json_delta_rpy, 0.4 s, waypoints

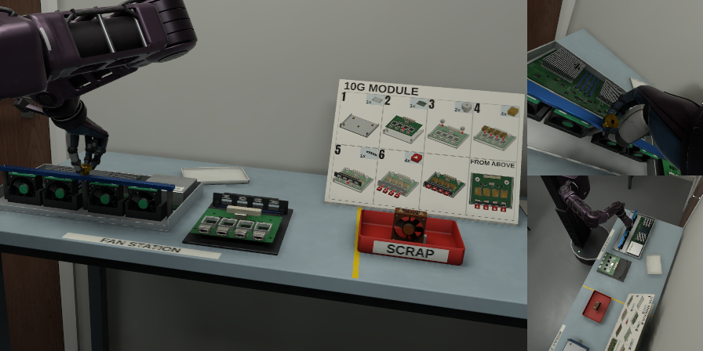R 501 -102 98, 0 1 -100, 97 -24 -1, 19, tips 13 23 104, 21 54 105, 5 55 104, -9 35 47, -18 35 43. Base. Camera -508 -593 447, 94 12 -31, 14 -99 5

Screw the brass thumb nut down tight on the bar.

{"arm": {"position": {"x": -0.4, "y": 0.8, "z": 0.4}, "rotation": {"roll": -0.5, "pitch": -0.1, "yaw": -42.3}, "grip": 0.05, "thumb": {"thumb_x": 1.2, "thumb_y": 8.0, "thumb_z": -2.0}, "index": {"index_x": -1.0, "index_y": -4.0, "index_z": -1.0}, "middle": {"middle_x": 0.0, "middle_y": -4.1, "middle_z": -1.1}, "ring": {"ring_x": -0.2, "ring_y": 0.2, "ring_z": -0.2}, "little": {"little_x": 0.3, "little_y": 0.0, "little_z": -0.2}}}
